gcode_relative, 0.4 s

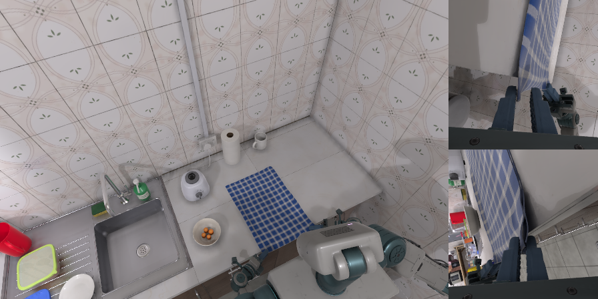R 334 -271 873, 50 75 -44, -25 -36 -90, 6. L 328 12 874, 36 -88 -31, 12 -29 95, 16. Camera -10 277 2236, 60 -20 -77, -41 -91 -8

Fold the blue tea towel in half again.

T1 G91 G1 X0.2 Y-0.9 Z-1.1 A0.1 B0.1 C0.0 S6.8
T2 G91 G1 X0.7 Y1.1 Z-1.0 A0.0 B0.0 C0.0 S6.2
